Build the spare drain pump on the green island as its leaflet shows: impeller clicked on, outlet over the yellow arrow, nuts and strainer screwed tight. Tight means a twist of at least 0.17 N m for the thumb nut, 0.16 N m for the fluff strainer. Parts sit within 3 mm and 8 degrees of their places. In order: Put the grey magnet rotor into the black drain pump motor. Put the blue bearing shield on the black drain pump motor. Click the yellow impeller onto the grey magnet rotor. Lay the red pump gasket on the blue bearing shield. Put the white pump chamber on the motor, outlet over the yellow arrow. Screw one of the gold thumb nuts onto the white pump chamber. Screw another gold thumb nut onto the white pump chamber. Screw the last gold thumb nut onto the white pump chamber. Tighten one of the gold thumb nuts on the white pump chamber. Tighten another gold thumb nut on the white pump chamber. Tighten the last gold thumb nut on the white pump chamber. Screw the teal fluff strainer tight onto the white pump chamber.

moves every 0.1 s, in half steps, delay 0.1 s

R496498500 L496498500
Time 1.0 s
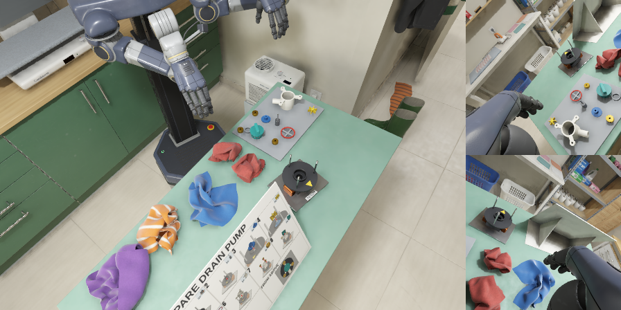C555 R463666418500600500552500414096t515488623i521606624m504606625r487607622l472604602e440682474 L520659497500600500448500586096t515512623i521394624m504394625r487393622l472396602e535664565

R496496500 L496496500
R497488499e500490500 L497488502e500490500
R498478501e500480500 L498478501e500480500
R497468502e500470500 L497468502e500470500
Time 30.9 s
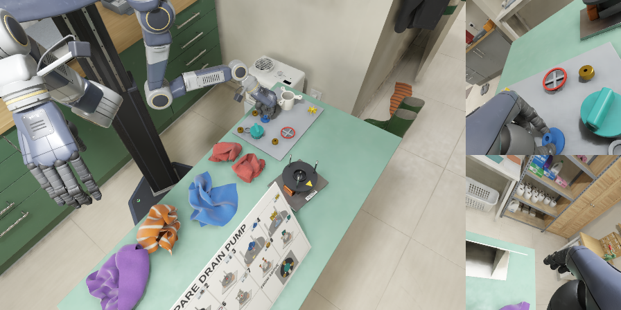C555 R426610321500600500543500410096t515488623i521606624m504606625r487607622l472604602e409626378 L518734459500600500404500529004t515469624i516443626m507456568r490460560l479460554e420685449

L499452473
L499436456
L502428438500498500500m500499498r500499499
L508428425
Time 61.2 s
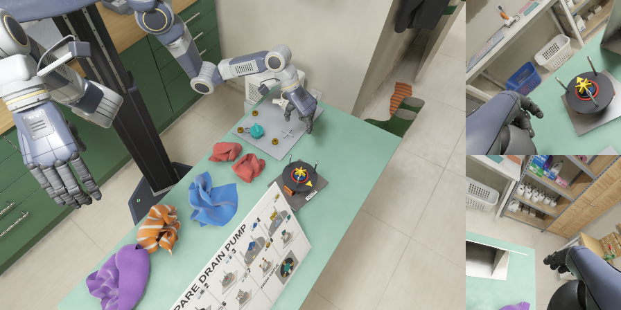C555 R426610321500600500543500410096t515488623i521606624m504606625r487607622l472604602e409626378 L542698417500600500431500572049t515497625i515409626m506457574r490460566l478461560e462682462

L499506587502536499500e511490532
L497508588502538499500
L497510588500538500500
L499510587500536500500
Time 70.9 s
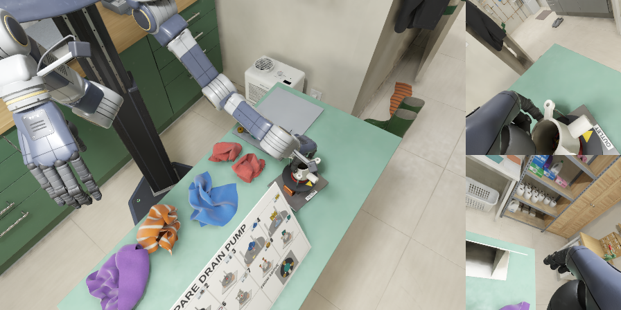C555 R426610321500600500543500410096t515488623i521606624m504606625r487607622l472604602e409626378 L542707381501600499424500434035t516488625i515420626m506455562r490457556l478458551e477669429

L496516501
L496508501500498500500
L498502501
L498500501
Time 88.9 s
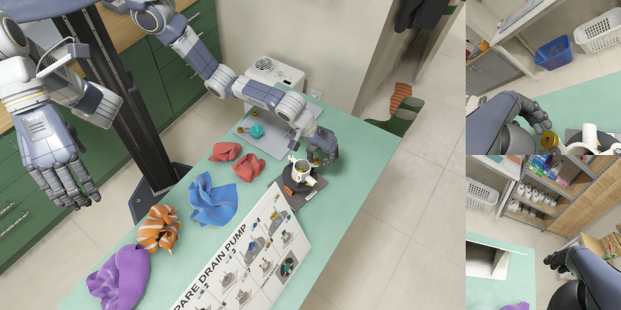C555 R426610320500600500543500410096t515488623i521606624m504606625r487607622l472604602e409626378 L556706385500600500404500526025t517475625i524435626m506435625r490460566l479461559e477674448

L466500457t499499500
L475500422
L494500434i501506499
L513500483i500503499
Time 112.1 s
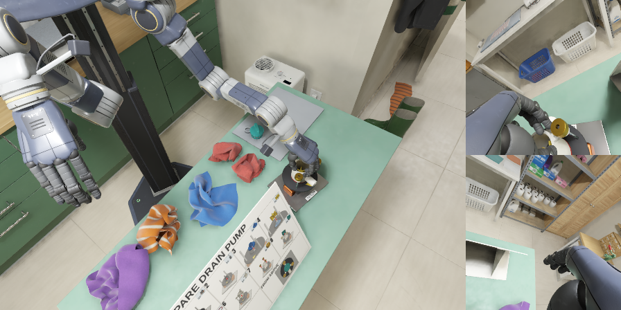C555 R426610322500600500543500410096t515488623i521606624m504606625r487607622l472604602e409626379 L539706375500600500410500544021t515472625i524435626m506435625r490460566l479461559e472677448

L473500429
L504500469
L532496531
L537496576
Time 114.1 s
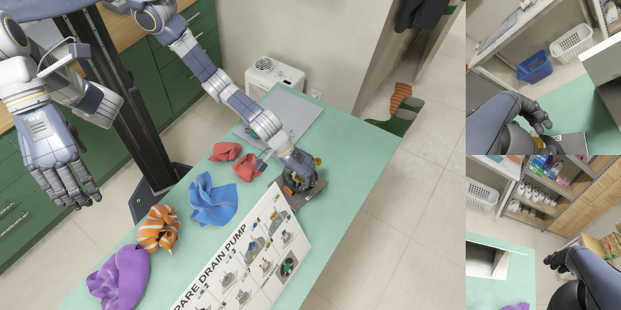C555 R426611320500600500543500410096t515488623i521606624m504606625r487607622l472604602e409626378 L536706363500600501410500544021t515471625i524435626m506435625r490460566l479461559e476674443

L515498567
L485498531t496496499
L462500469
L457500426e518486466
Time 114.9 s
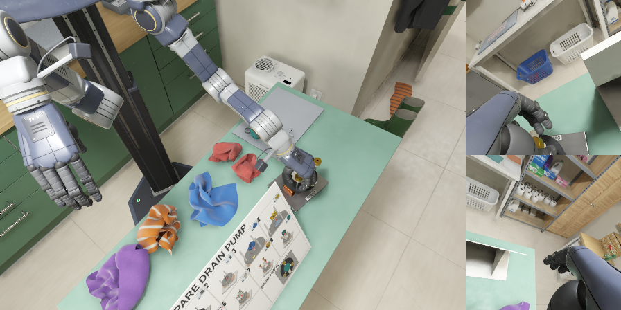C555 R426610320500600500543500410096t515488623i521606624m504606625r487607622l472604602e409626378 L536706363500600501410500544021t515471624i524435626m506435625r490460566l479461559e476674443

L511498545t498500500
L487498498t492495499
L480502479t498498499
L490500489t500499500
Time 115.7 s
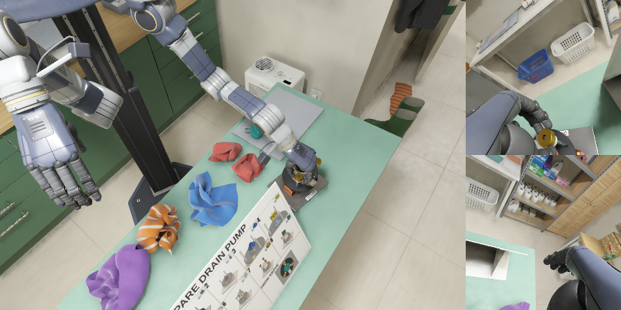C555 R426610321500600500543500410096t515488623i521606624m504606625r487607622l472604602e409626378 L537706369500600500410500544022t514472625i524435625m506435625r490460566l479461559e474676446

L499494503t501503499i500496500m500496500
L497486503t501504499
L491476512t500507500i500493500m500494500
L486470526500498500500t500505500m500496500
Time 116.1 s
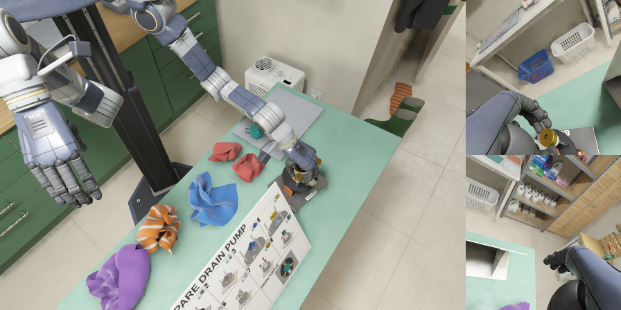C555 R426610321500600500543500410096t515488623i521606624m504606625r487607622l472604602e409626378 L537705369500600500410500544026t516474624i524433625m506432625r490460566l479461559e474676446

L478468546i500496500m500496500
L468468566500498500500
L461478581500496500500
L458490593500494500500e435528539
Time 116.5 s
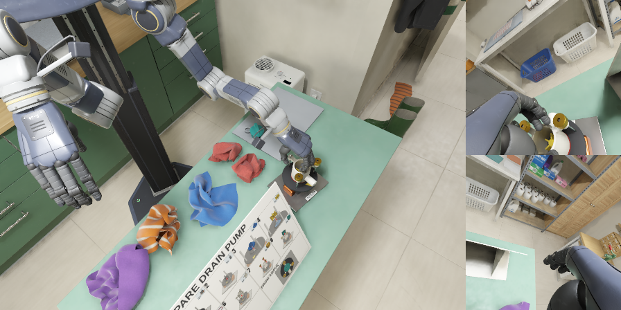C555 R426610321500600500543500410096t515488623i521606624m504606625r487607622l472604602e409626378 L532698381500600500410500543036t515478624i524427625m506427625r490460566l479461559e466681453

L458500599e421526536
L456508600503496501500e409524523
L459512601503496501500
L461514600500496500500
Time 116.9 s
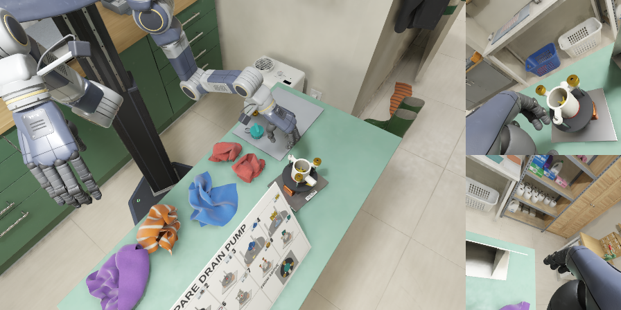C555 R426610321500600500543500410096t515488623i521606624m504606625r487607622l472604602e409626378 L524698400500600500408500540036t515478624i524427625m506427625r490460566l479461559e451685458

L463518602500494500500
L466522603
L467524600503496501500
L470528602502494499500
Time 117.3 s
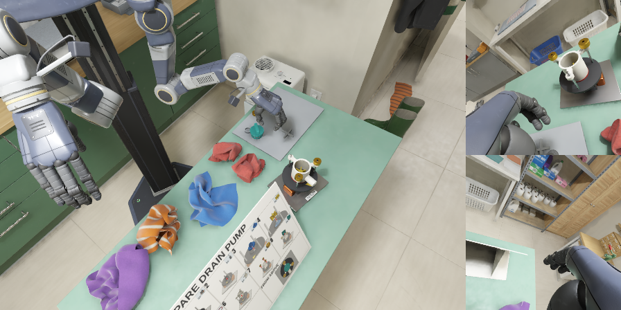C555 R426610321500600500543500410096t515488623i521606624m504606625r487607622l472604602e409626378 L516703426500600500407500536036t515478624i524427625m506427625r490460566l479461559e423685454

L472532601
L473534600500496500500
L477540597501494502500
L481548591
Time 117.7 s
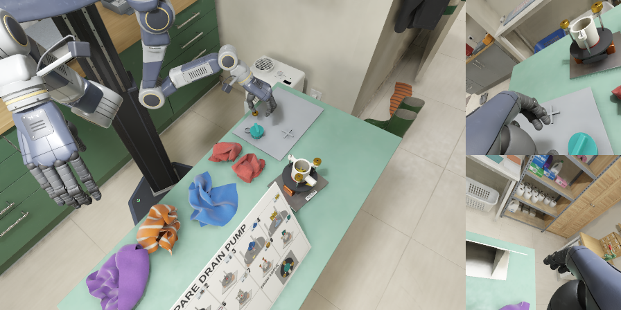C555 R426610321500600500543500410096t515488623i521606624m504606625r487607622l472604602e409626378 L511709445501600500406501533036t515478624i524427625m506427625r490460566l479461559e415683448

L486552581502496499500
L489548565502496499500
L492540545500496500500
L495528527
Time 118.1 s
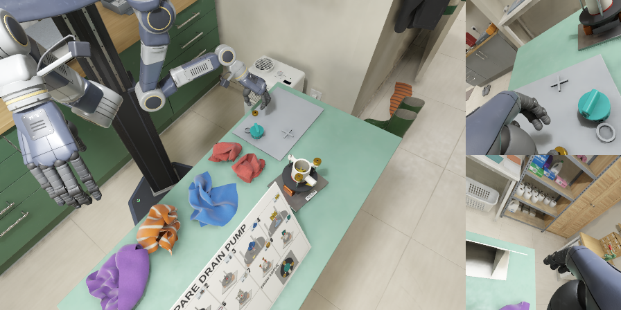C555 R426610321500600500543500410096t515488623i521606624m504606625r487607622l472604602e409626378 L508720463500600500405500530036t515478624i524427625m506427625r490460566l479461559e414682444

L496516514
L498506505
hold
hold
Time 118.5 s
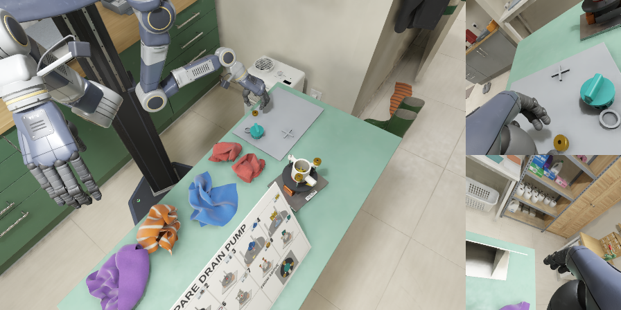C555 R426610321500600500543500410096t515488623i521606624m504606625r487607622l472604602e409626378 L507725467500600500404500529036t515478624i524427625m506427625r490460566l479461559e415683444

hold
hold
hold
L497498499
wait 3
L498506501
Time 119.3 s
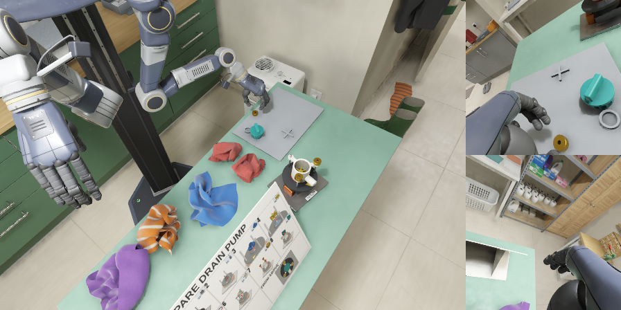C555 R426610321500600500543500410096t515488623i521606624m504606625r487607622l472604602e409626378 L507725466500600500404500529036t515478624i524427625m506427625r490460566l479461559e415683444

L498514501
L498524501
L498534501
L498536501
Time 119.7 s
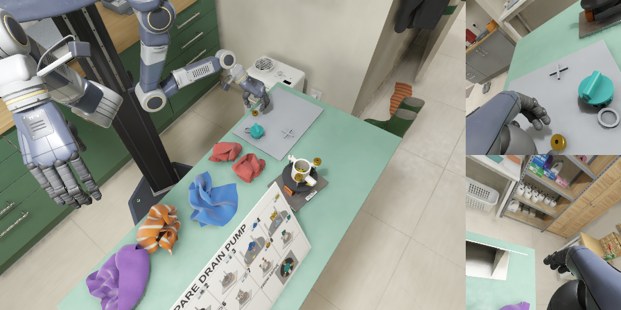C555 R426610321500600500543500410096t515488623i521606624m504606625r487607622l472604602e409626378 L507728466500600500404500529036t515478624i524427625m506427625r490460566l479461559e414683444

L496532501
L496522501
L498512501
L498506501
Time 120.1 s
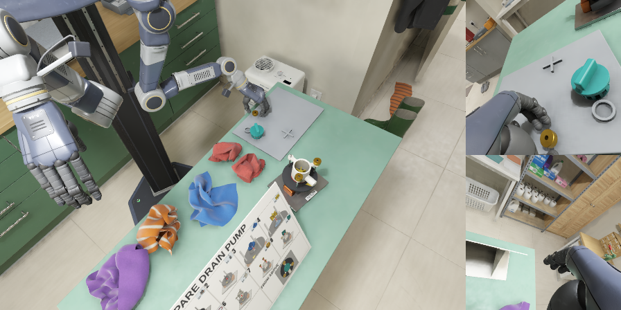C555 R426610321500600500543500410096t515488623i521606624m504606625r487607622l472604602e409626378 L507735466500600500404500529036t515478624i524427625m506427625r490460566l479461559e414682444

hold
hold
Lt500497500i500504500m500504500
Lt500496500m500505500
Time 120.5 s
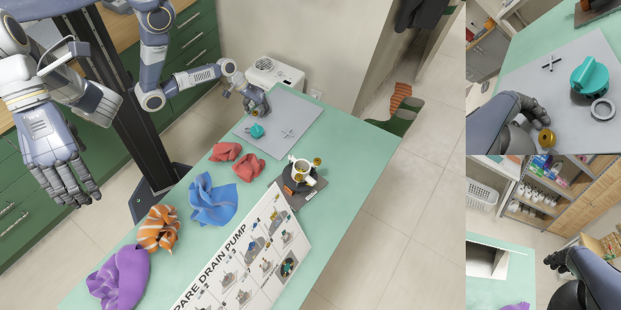C555 R426610321500600500543500410096t515488623i521606624m504606625r487607622l472604602e409626378 L507736466500600500404500529036t515478624i524427625m506427625r490460566l479461559e414682444

Li500505500m500505500
Lt499497500i500505500m500505500
Lt499497500m500505500
Li500505500m500505500
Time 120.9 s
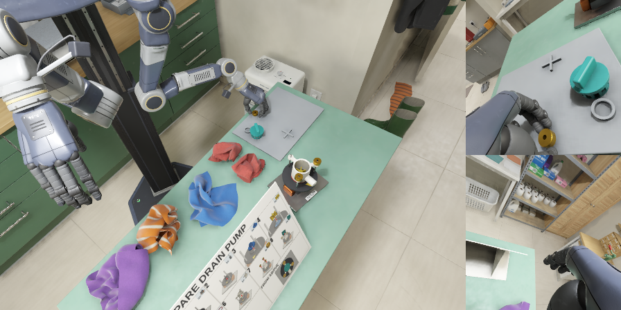C555 R426610321500600500543500410096t515488623i521606624m504606625r487607622l472604602e409626378 L507736466500600500404500529026t515474624i524433625m506434625r490460566l479461559e414682444

Lt500497500i500505500m500505500
Lt500497500i500505500m500502500
Lt500502500i500505500m500499500
Lt501497500i499501500m500502499
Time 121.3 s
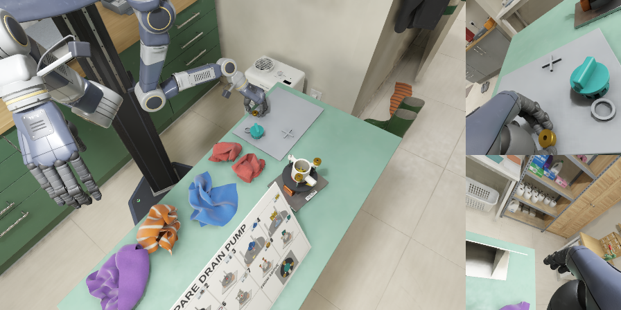C555 R426610321500600500543500410096t515488623i521606624m504606625r487607622l472604602e409626378 L507736466500600500404500529020t515473624i524438626m506437626r490460566l479461559e414682444

Lt501492498i499503499m500505498r500499498l500500499
Lt501489498r500500497l501500497
Lt501492498m500503499
Lt501492498m500504499r500500497
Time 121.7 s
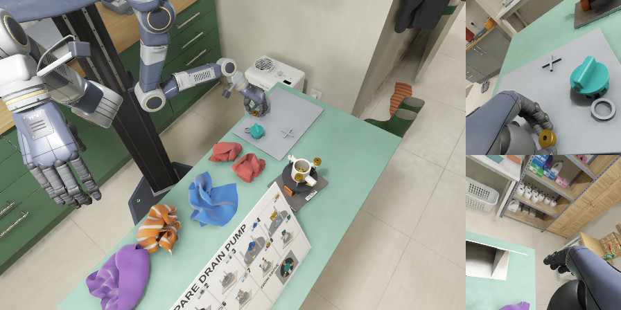C555 R426610321500600500543500410096t515488623i521606624m504606625r487607622l472604602e409626378 L507736466500600500404500529019t515472624i524438626m507438625r490460564l479461557e414682444

Lr500500497l500500498
Ll500500498
Lt501492498i499504498r500500497l500500498
L497498499t501491498m499505498l500499498
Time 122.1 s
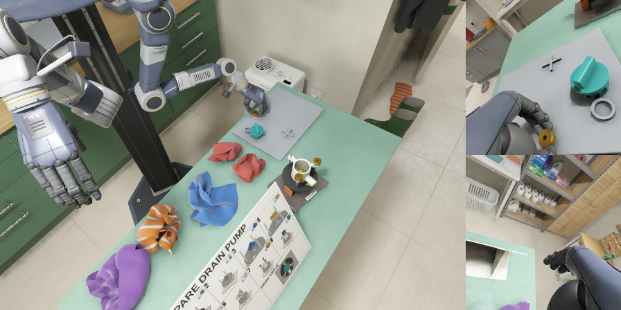C555 R426610321500600500543500410096t515488623i521606624m504606625r487607622l472604602e409626378 L507736466500600500404500529019t515472624i524438626m507438625r491460561l479461555e414682444

L499490496r500499497l500499498
L500478494l500499498
L504464482l500499498
L510452467t501490498r499499499
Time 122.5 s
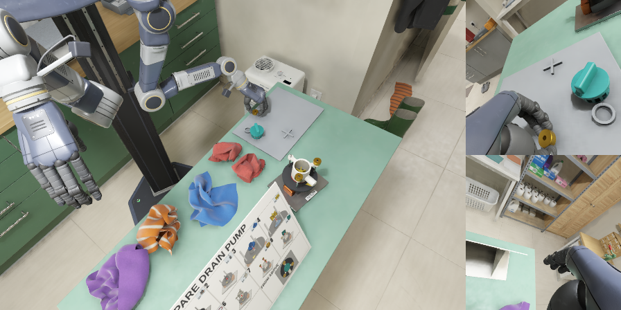C555 R426610321500600500543500410096t515488623i521606624m504606625r487607622l472604602e409626378 L508733465500600500404500529019t515472624i524438625m506438625r491459558l479459552e414682444

L516442448t500489497i499505499m500506498r499499499l500499499
L522436431500502500500
L527440421i499506499r500499499
L529446414t501488497m500507497r500498499
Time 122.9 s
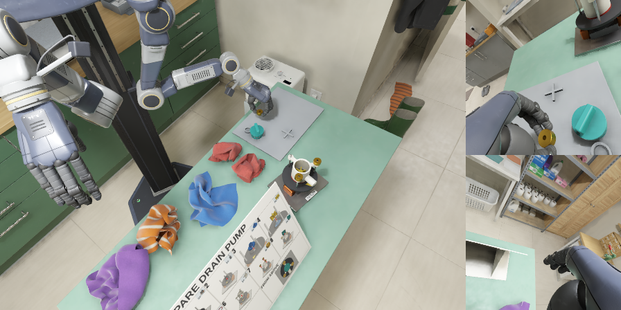C555 R426610321500600500543500410096t515488623i521606624m504606625r487607622l472604602e409626378 L512720452500600500405500530018t514471624i523438625m506438625r490458557l478458551e413683447

L528450410
L530454409
L531456407
L531460407500502500500
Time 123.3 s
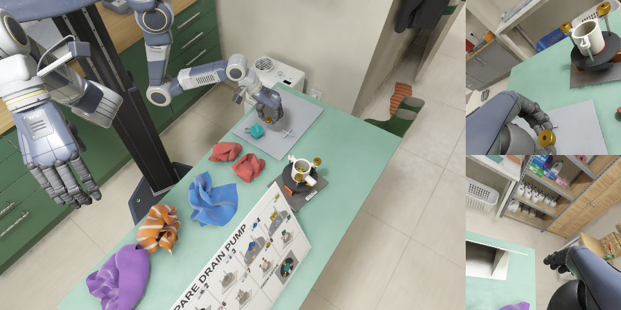C555 R426610321500600500543500410096t515488623i521606624m504606625r487607622l472604602e409626378 L521709428500600501405500530018t514471624i524439625m506438625r490457556l478458551e426686455

L530464405
L530466405497502499500
L530470405e604490506
L531476407
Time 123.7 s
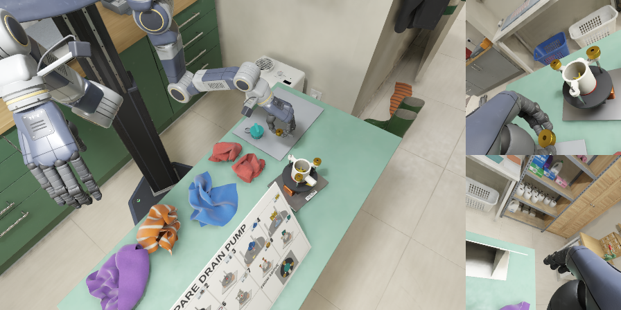C555 R426610321500600500543500410096t515488623i521606624m504606625r487607622l472604602e409626378 L527702409500600500405500531018t514471624i524439625m506438625r490457556l478458551e442686457

L527486421
L519492432
L512496456
L506500475
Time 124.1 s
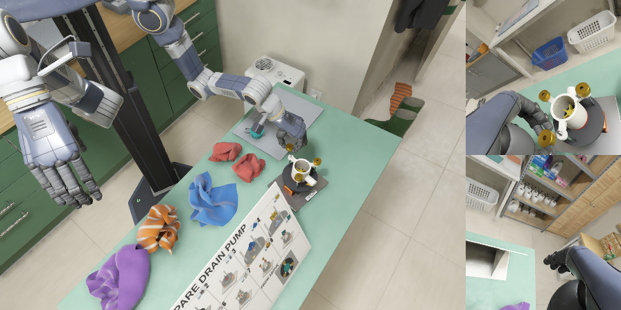C555 R426610321500600500543500410096t515488623i521606624m504606625r487607622l472604602e409626378 L533700392500600500405500531018t514471624i524439625m506438625r490457556l478458551e461683455

L500500489
hold
hold
hold
L498500501
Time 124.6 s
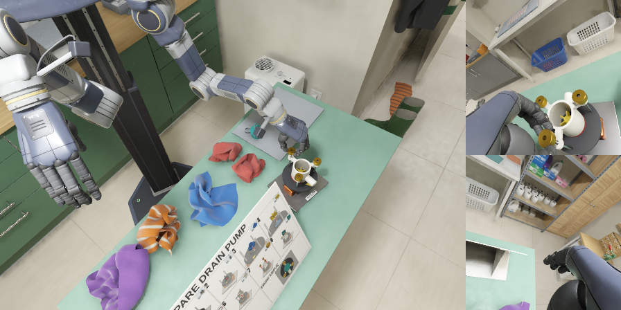C555 R426610321500600500543500410096t515488623i521606624m504606625r487607622l472604602e409626378 L534700390500600500405500531018t514471624i524439625m506438625r490457556l478458551e463682454

L498502501
L496506501
L496510501
L496512501
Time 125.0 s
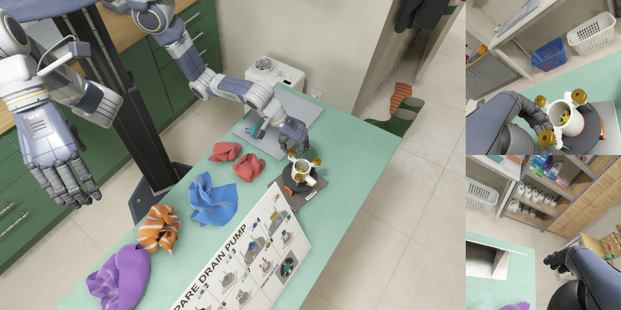C555 R426610321500600500543500410096t515488623i521606624m504606625r487607622l472604602e409626378 L534702390500600500405500531018t514471624i524439625m506438625r490457556l478458551e463682454

L496512501
L498510501
L498510501
L496506501
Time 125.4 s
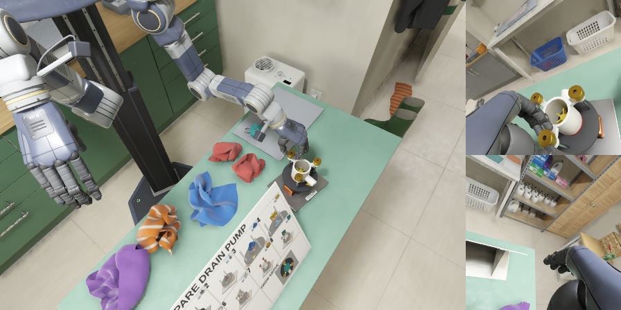C555 R426610321500600500543500410096t515488623i521606624m504606625r487607622l472604602e409626378 L534705390500600500405500531018t514471624i523439625m506439625r490457556l478458551e461682454

L496502501
L498502501
hold
hold
L496502501502528499500
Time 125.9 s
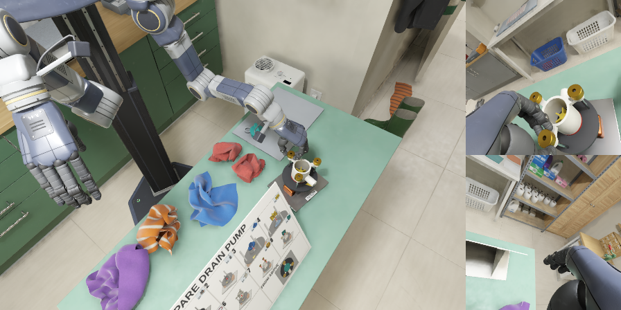C555 R426610321500600500543500410096t515488623i521606624m504606625r487607622l472604602e409626378 L534705390500600500405501531018t514472624i523439625m506439625r490457556l478458551e461683454

L497500503502558499500
L497500503501580502500
L497500503501596502500t502489497m500505498e536484525
L497500503498604501500
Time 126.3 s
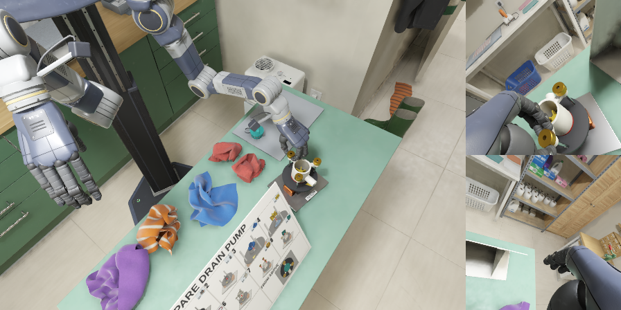C555 R426610321500600500543500410096t515488623i521606624m504606625r487607622l472604602e409626378 L534705390500600501430499571018t515471624i524439625m506439625r490457556l478458551e462682457

L497500503498606501500t501491498i500504499m500504499
L497498503500592500500t500497499i500502499m500502499
L496498501500570500500t499501500i499500500m500499500
L477498495498530501500t499502500i499499500
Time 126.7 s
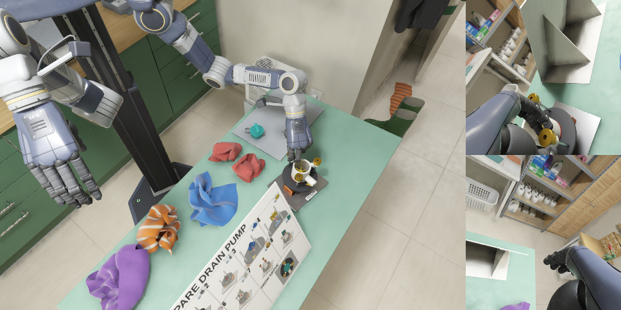C555 R426610321500600500543500410096t515488623i521606624m504606625r487607622l472604602e409626378 L534705390501600501495499600019t516472624i524438626m506438625r490457556l478458551e475676460

L463498490498492501500m500499500
L505496496500472500500
L564496507500468500500t500499500i500498500m500498500r500501502l500501501
L557498523500468500500t499497500r500502503l501502502
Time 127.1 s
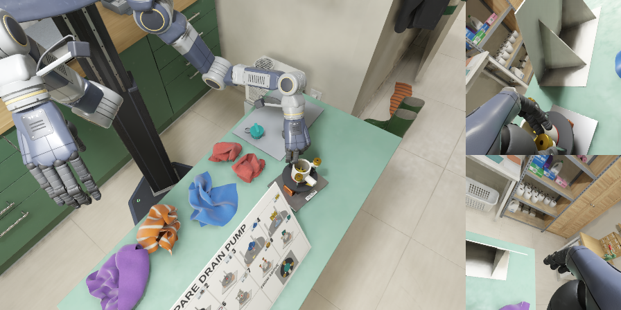C555 R426610321500600500543500410096t515488623i521606624m504606625r487607622l472604602e409626378 L534705389500600500489500599023t516475624i523437626m506437625r490457556l478458551e475676460

L511500532500470500500r500502503l501502503e478512516
L455500511499470498500r500503504l501501505
L417496480499468498500
L432496462501470502500i501504499r500502503l500500503
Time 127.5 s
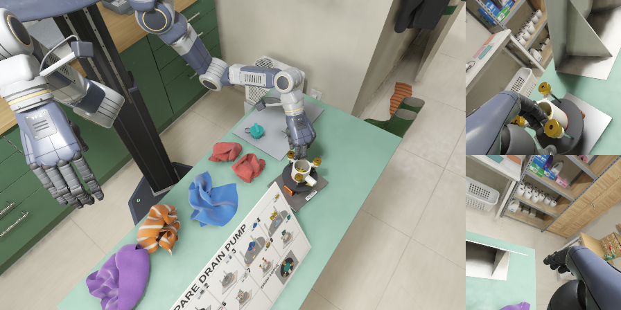C555 R427610321499600500543500410096t515488623i521606624m504606625r487607622l472604602e409626378 L534705392501600499465501594024t515471624i523430627m506435625r490460560l479460555e471678461

L479498465501470502500r500500502l500500502
L539498501500470500500
L571500541500470500500r500500502l500500502
L545502550500468500500r500500502
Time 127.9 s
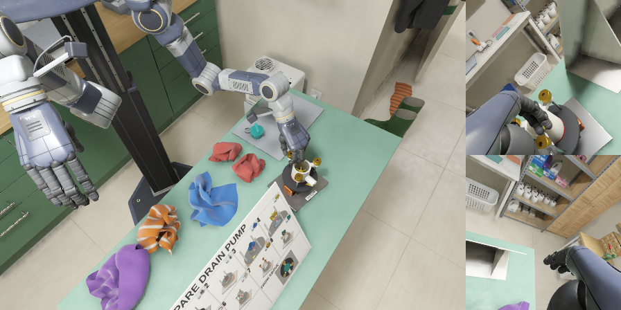C555 R425610321500600500543500410096t515488623i521606624m504606625r487607622l472604602e409626378 L534705389499600500444500583024t518474625i524435625m506435625r490461563l479460558e466680459

L498500537499468498500
L452498489502470499500r500499501
L434494445502470499500r500499501
L457498437500470500500r500499501
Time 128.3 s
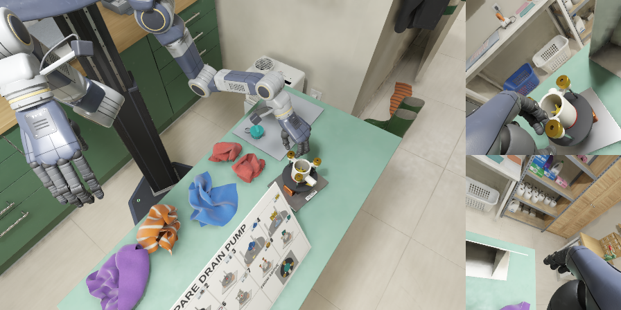C555 R427610322500600500544500410096t515488623i521606624m504606625r487607622l472604602e409626378 L534705392500600500425500566024t515471624i524430626m506435625r490460565l478460559e461682458

L498500463500470500500e527492486
L534498520500470500500
L543500570500470500500
L515500567500470500500
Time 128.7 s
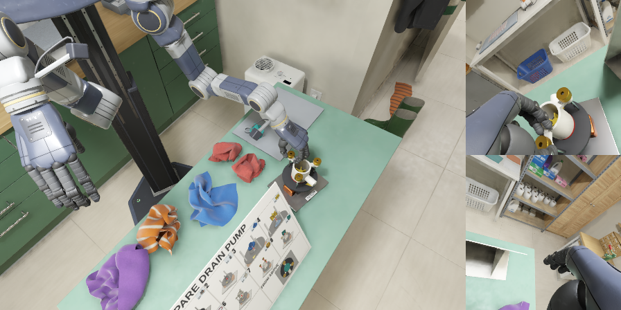C555 R426610320500600500543500410096t515488623i521606624m504606625r487607622l472604602e409626378 L536705392500600500410500544025t518475625i524436625m506435625r490460566l478460559e461682456

L481498532500470500500
L464498470500468500500
L468498420502468499500
L491500425500472500500
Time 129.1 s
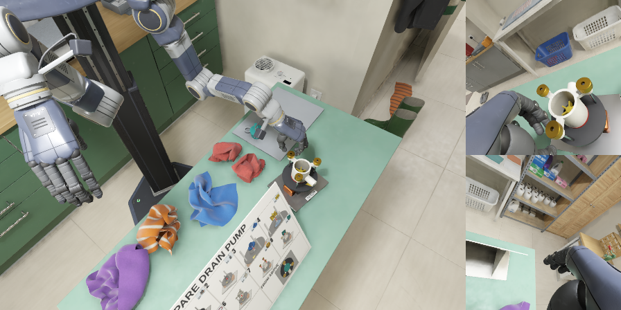C555 R426610322500600500543500410096t515488623i521606624m504606625r487607622l472604602e409626378 L533705392500600500403500522023t515472624i524431626m506435625r490460566l478460559e459683455

L517500469500472500500
L519496536500470500500
L504496583500468500500
L481498568500468500500
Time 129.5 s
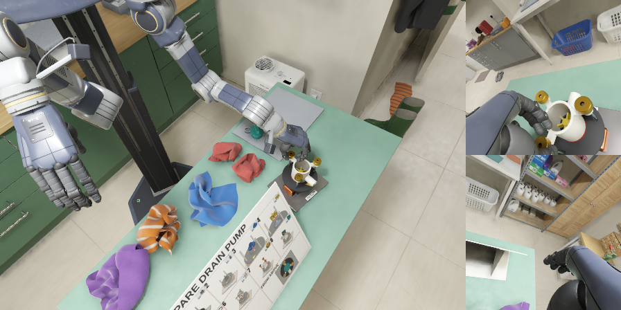C555 R426610320500600500543500410096t515488623i521606624m504606625r487607622l472604602e409626378 L535705389500600500400500500023t519474625i524435625m506435625r490460566l478460559e465681450

L470498523499468498500
L483500457500470500500e539482467
L511502416503470501500
L525500432502472499500
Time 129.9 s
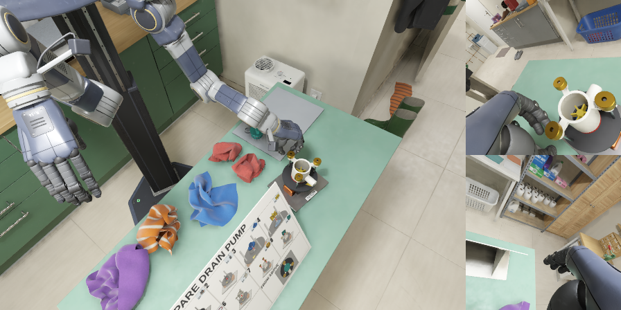C555 R426610322500600500544500410096t515488623i521606624m504606625r487607622l472604602e409626379 L533705391500600500403500474023t515472624i524432626m506435625r490460566l478460559e464681449

L526498483500470500500
L500496542498470501500
L467494577498470501500
L473496543500468500500
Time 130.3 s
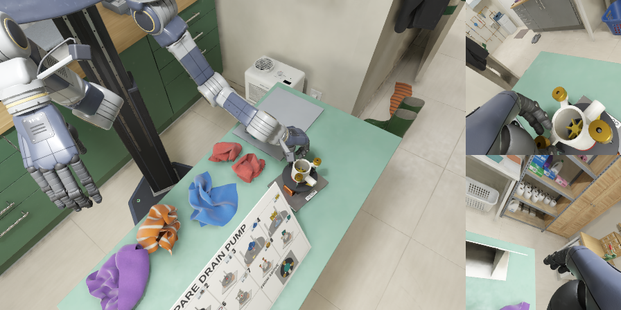C555 R426610320500600500543500410096t515488623i521606624m504606625r487607622l472604602e409626378 L534706392500600500413499450025t517475625i524436625m506435625r490460566l478460559e469678443

L498498488502470499500
L506500468502482499500
Lt501499500
Lt502498500
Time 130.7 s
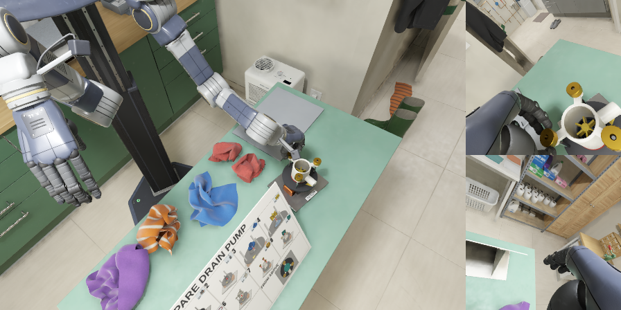C555 R426610321500600500543500410096t515488623i521606624m504606625r487607622l472604602e409626379 L534706390500600501422500438022t514473624i524436625m506435625r490460566l478460559e472676438

hold
hold
L497496503t501498500
hold
